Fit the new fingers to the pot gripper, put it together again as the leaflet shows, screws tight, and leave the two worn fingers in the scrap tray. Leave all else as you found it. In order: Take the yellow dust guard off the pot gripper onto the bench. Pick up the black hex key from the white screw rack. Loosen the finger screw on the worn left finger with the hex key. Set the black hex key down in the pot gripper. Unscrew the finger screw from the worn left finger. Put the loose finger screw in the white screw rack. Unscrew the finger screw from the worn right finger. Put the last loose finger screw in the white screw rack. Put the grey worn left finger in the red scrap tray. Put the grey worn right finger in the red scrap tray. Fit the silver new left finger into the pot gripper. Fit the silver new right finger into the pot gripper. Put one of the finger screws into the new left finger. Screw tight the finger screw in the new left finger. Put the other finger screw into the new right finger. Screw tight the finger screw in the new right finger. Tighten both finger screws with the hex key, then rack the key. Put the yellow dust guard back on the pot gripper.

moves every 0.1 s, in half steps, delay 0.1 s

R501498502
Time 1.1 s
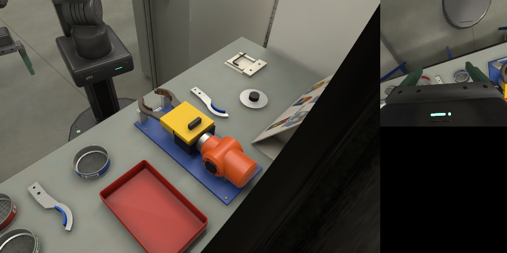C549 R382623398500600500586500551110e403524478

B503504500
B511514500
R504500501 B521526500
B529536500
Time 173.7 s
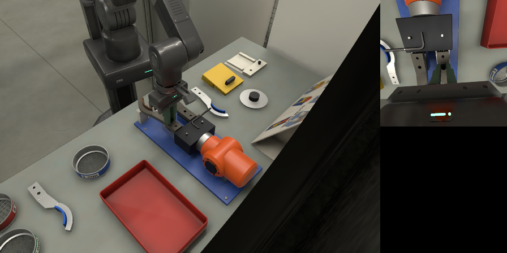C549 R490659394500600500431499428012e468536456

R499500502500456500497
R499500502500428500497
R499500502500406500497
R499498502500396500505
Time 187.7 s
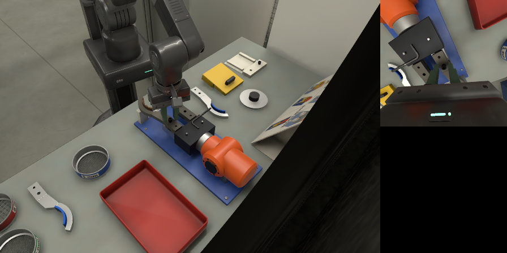C549 R490659394500600500408500462023e467535457

R499500502500500500500
hold
hold
R498498501500522500500
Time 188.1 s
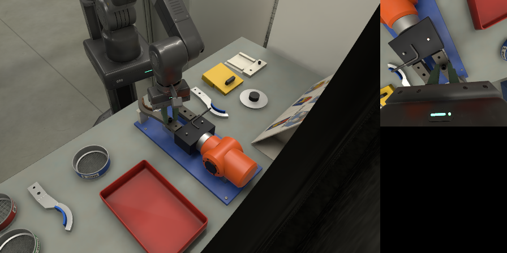C549 R490659394500600500408500462020e467535457

R498498501500548500500
R499498502500574500500
R499498502500594500500
R499498502500602500500
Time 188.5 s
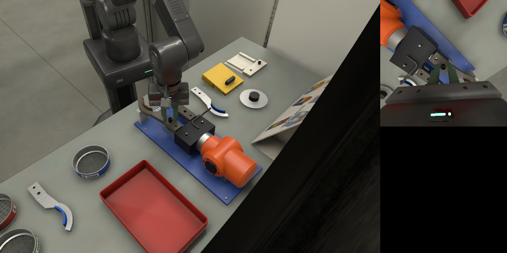C549 R490659395499600500400499503020e467535457

R500498500498604499500
R500498500498604499500
R499500502500604500500
R498500501500606500500
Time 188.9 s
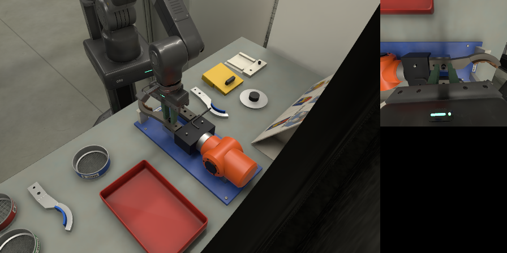C549 R490659394500600500430500572020e467535457

R498498501500606500500
R499498502500604500500
R499498502500604500500
R499500502500606500500
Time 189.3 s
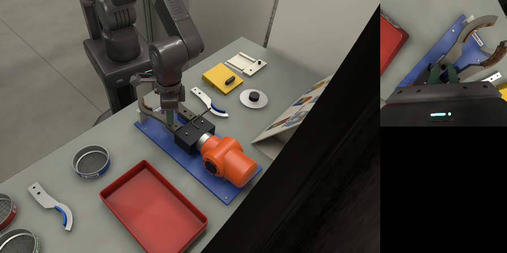C549 R490659394500600500501500600020e467535457

R499498502500606500500
R499498502500604500500
R499498502498604499500
R498500501498604499500
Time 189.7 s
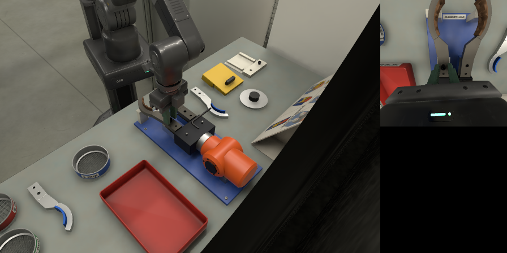C549 R490659395500600500571500570020e468535457

R498500501501604498500
R499498502501606498500
R499498502500606500500
R499498502500604500500
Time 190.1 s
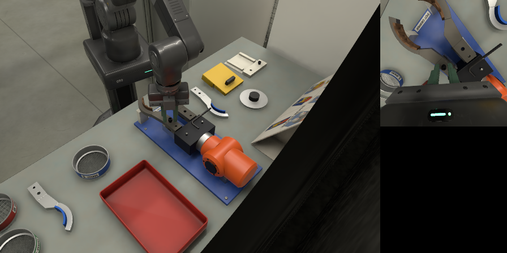C549 R490659395500600500600500499020e467535457

R498500499500604500500
R498500501500606500500
R499498502498606499500
R499498502498604499500
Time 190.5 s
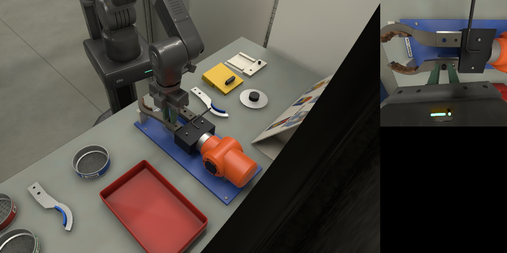C549 R490659395500600500570500429020e467535457

R499498502500604500500
R499500502500604500500
R500500500500604500500
R499498502498606499500
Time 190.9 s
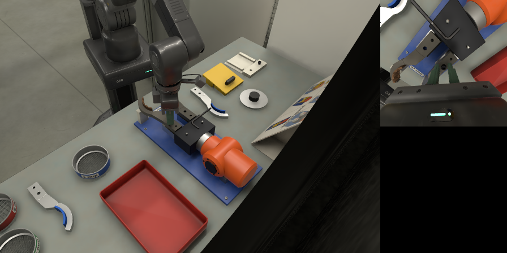C549 R490659395499600500500500400020e468535457

R499498502498602499500
R499498502500582500500
R499498502501560498500
R499498502500532500500
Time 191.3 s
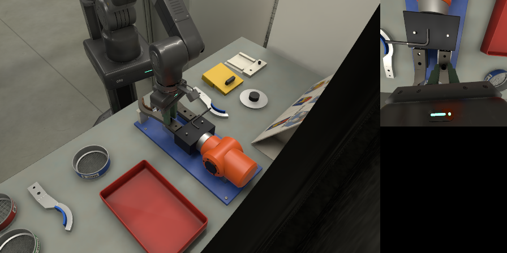C549 R490659394499600500438500422020e468535457

R498498501500510500500
hold
hold
R499500502498500499496
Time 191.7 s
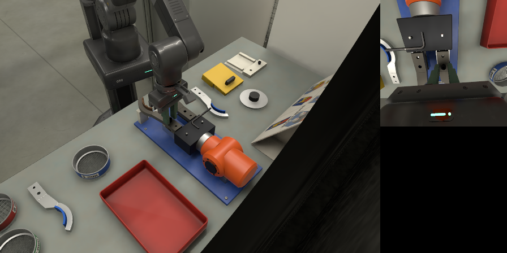C549 R490659394500600500431500428020e467535457

hold
R499498502500500500500
R499498502500500500496
hold
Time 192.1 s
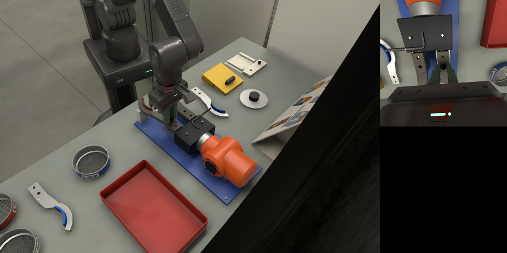C549 R490659394500600500431499428013e467535457

R499498502500500500496
hold
hold
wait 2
R499498502500478500500
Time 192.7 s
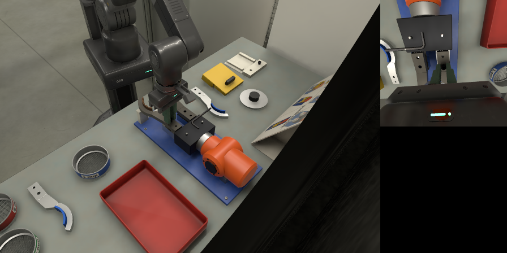C549 R490659394500600500431499428012e467535457

R499498502500452500500
R499498502500426500500
R499498502500408500500
R499498502500398500500
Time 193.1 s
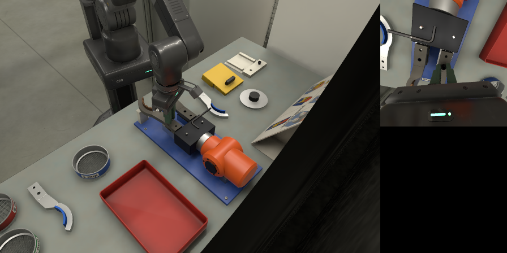C549 R490659394500600499466499406012e467535457

R499498502500396500500
R499498502500396500500
R499498502500394500500
R499496504500394500500
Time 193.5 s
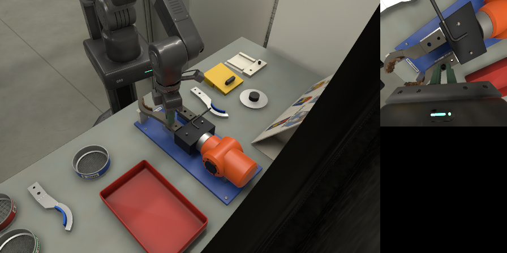C549 R490659395500600499541499409012e467535457

R499496504500396500500
R499496504502396501500
R499496504501396502500
R499496502500394500500
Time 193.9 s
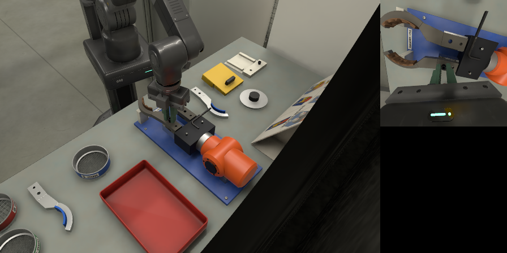C549 R490658395500600500593500465012e467535457

R499498502500394500500
R499498502500396500500
R499498502500396500500
R499498502500396500500
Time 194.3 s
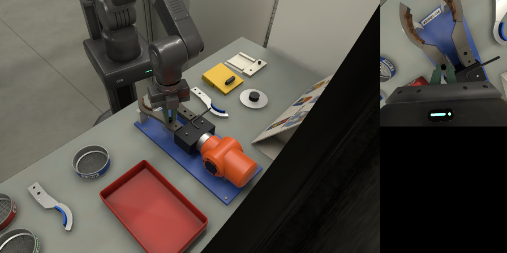C549 R490658395500600500591500541012e467535457

R499498502500394500500
R499498502500394500500
R499498502500396500500
R498498501500396500500
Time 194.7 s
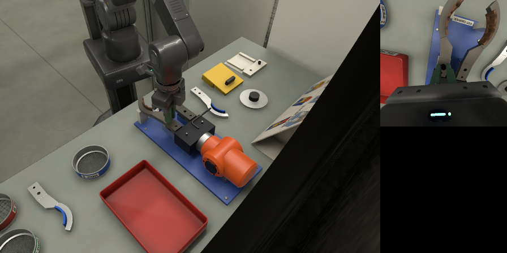C549 R490658395500600500536499593012e467535457

R498498501498394499500
R500498500498394499500
R499498502499396502500
R499498502499396502500
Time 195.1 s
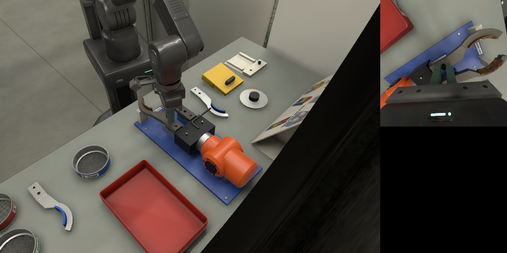C549 R490658394500600500459500591012e467535457

R499498502500396500500
R498498501500396500500
R498498501500394500500
R499498502500394500500
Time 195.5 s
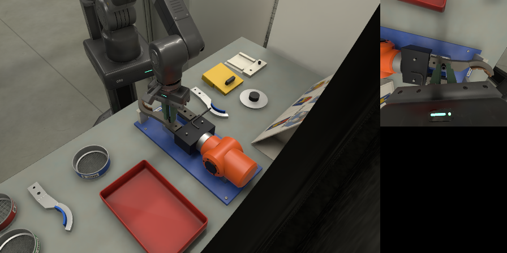C549 R490658394499600500407499537012e467535457

R500498500500400500500
R500498500500418500500
R499498502500440500500
R499498502500466500500
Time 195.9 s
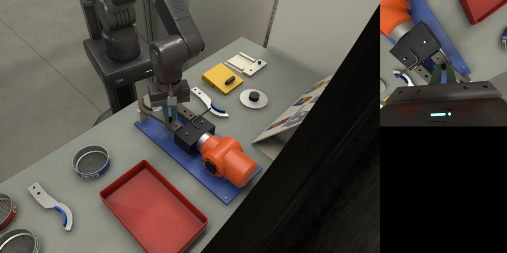C549 R490658394499600500404499471012e467535457

hold
hold
hold
R498496501
R498494501
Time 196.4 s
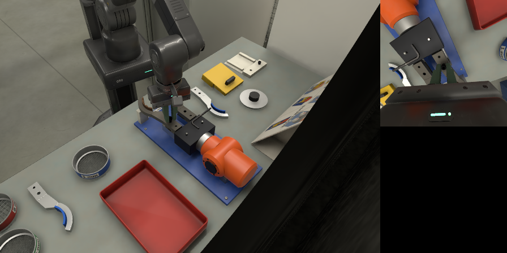C549 R490658394499600500408499462012e467535457

R498492501
R499490502
R499488502
R499488502
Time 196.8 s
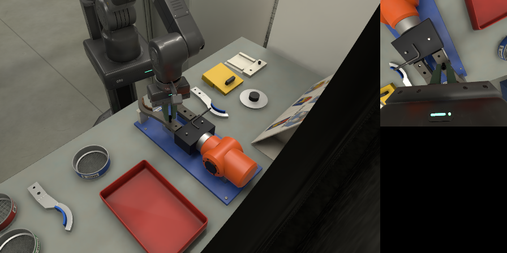C549 R490656394499600500408499462012e467534458

R498488501
R498486501
R499484502
R499484502
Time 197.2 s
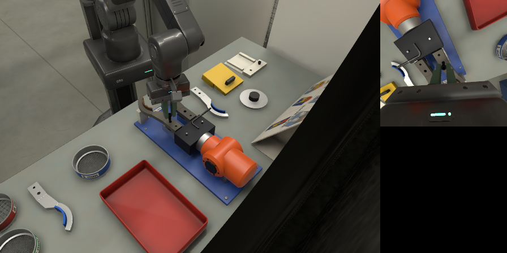C549 R490653394499600500407499462012e466533459

R499486502
R499490502
R499494502
hold
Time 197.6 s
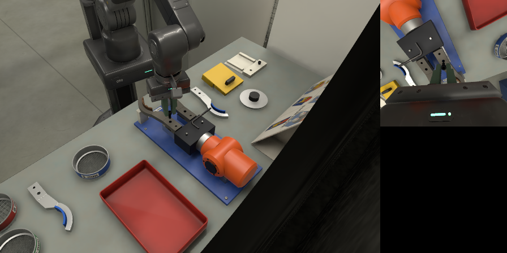C549 R490651394499600500407499462012e465533461

hold
R509496513501504498500
R520494525501510498500
R532494539500514500500
R541494550500518500500
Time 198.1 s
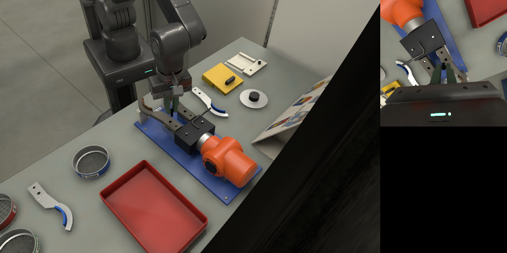C549 R492651397500600500406500465012e465532462

R549494559500522500500
R554496564500526500500
R557502567500530500500
R559506568501532498500
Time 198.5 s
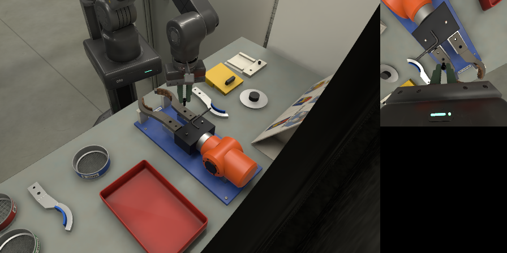C549 R503650408499600500402499481012e468530469

R557508567501532498500
R556506565500532500500
R556506565500534500500
R558508565501534498500
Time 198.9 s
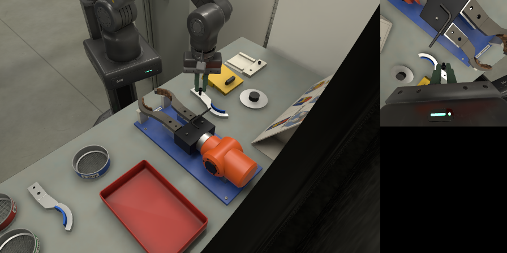C549 R516651422499600500400499505012e473530476

R556508565501532498500
R556508565501532498500
R556508565501532498500
R558508565502532501500
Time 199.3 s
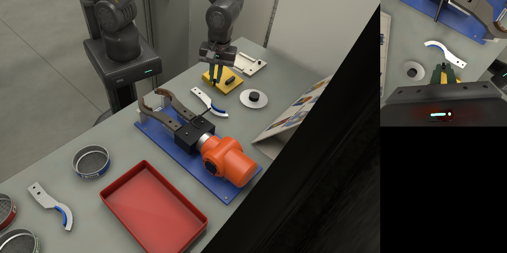C549 R528653436500600499404500529012e478531481

R557510567502532501500
R557510567501534498500
R557508567501534498500
R557508567501532498500
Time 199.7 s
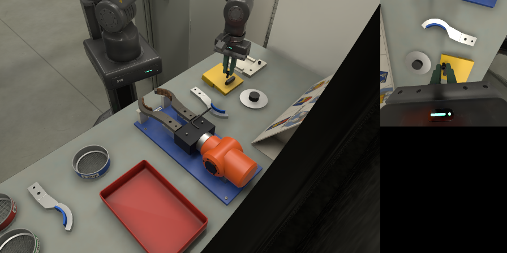C549 R541656450499600500414500552012e485533487

R555508567500532500500
R555510567500532500500
R556512565501532498500
R554514562501532498500
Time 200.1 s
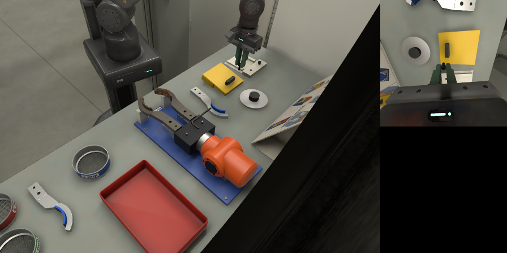C549 R554658464499600499429500571012e492536493

R550522561502530499500
R545532558502526499500
R536536546501520498500
R525532535500514500500
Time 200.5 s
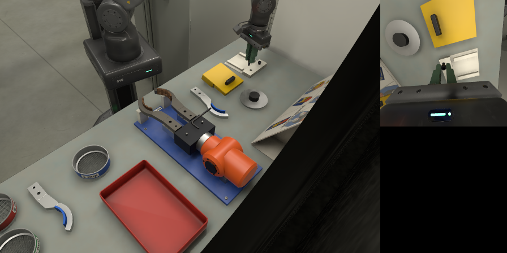C549 R565663477500600500447500585012e501541499

R513530519500508500500
R504526507
R499514502
hold
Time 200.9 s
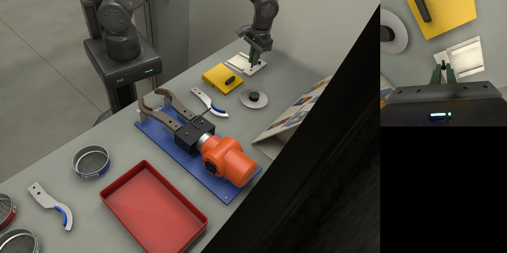C549 R570670482500600500453500588012e507546501

hold
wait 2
R497498497
hold
hold
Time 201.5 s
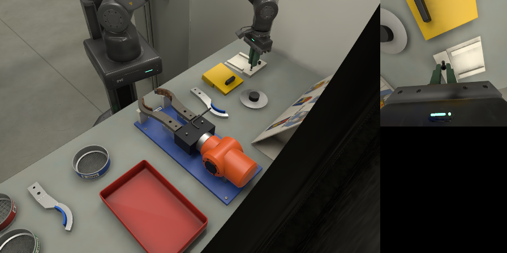C549 R569671482500600500453500588012e507546501

hold
R498502499
R498504499
R498506499
R498508501
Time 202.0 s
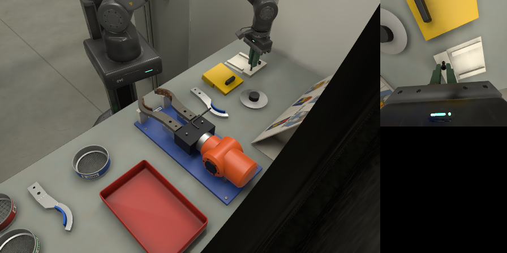C549 R569671482500600500453500588012e507546501

R498512501
R498512499
R496510499
R496510499
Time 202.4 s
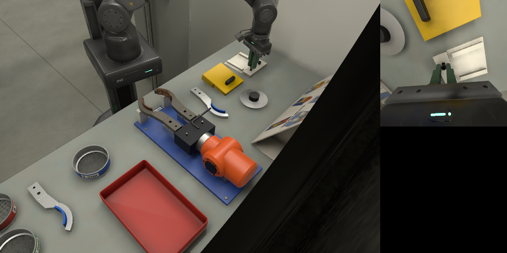C549 R569674482500600500453500588012e509548501

hold
R498504499
hold
hold
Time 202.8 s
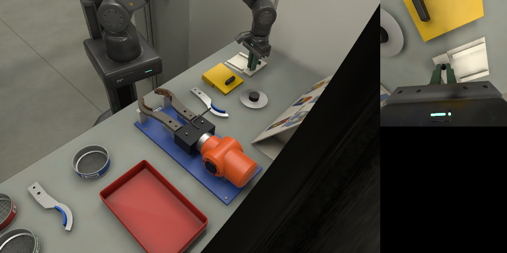C549 R569676482500600500453500588012e509548501

hold
R498498501500500500515
R498500501500500500510
hold
R498498499
hold
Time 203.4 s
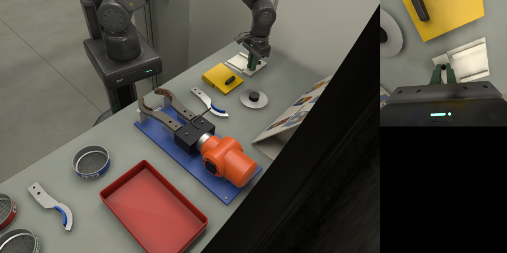C549 R569676482500600500453500588021e510549501

hold
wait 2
R498484501
R496468499
R488454490500504500500
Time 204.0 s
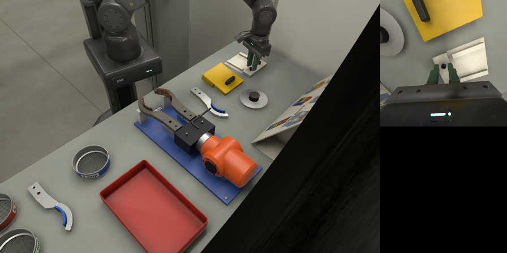C549 R569674482500600500453500588022e509548501

R479450479500510500506
R464450466500518500500
R453454456500528500509
R445460448500534500500
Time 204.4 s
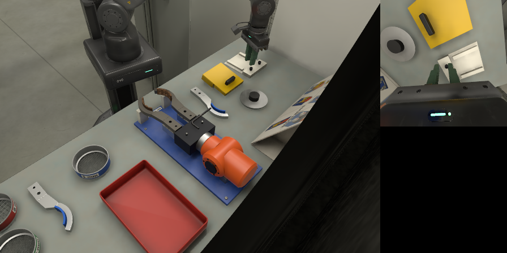C549 R564664476500600500462500592022e502542499

R440470442500534500511
R437478439500534500500
R434484441500536500500
R434486441500536500500
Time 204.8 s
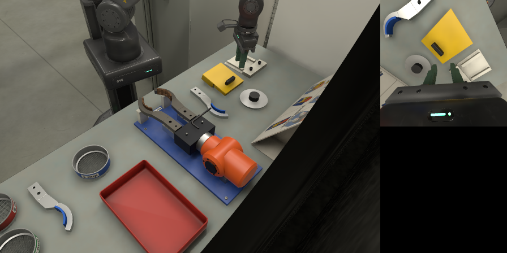C549 R551658464500600500487500599033e491535493

R435486439500536500504
R435486439498536501500
R434486441498536501500
R434486441500536500500
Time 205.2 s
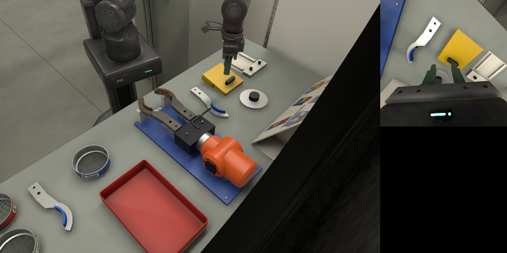C549 R537655451500600500514500599037e483532488

R434486441500536500504
R435488439500536500500
R435488439499534502500
R435488439499534502500
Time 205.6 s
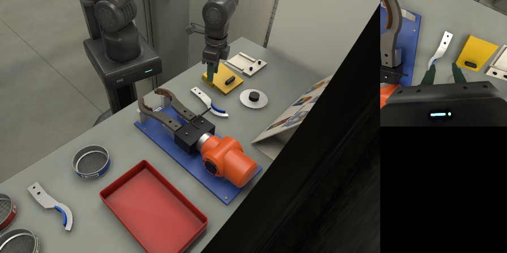C549 R523653438501600501540499591041e475529483

R434488441498536499504
R434490441498536499500
R435492439499536502500
R439500440499534502500
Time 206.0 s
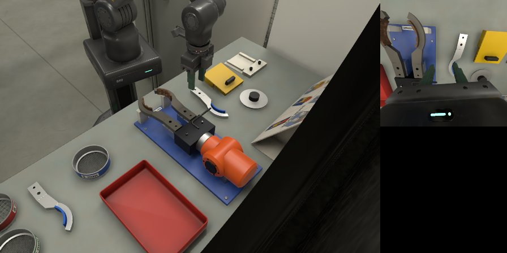C549 R509650425501600500563500578045e469527479

R441510445500532500500
R451520456500526500500
R462526468498518499500
R478526483498510501500
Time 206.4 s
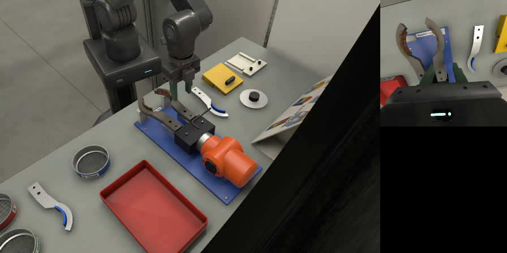C549 R497653415501600501578499562045e466529472

R490522493
R496514499
hold
hold
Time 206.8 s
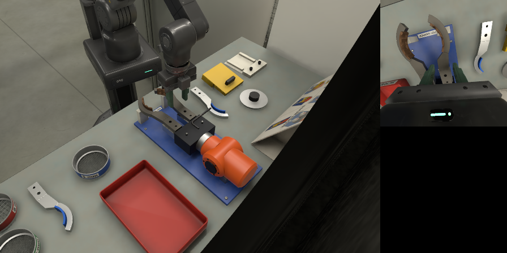C549 R495658413500600500580500560045e467530468

hold
hold
hold
R501500502
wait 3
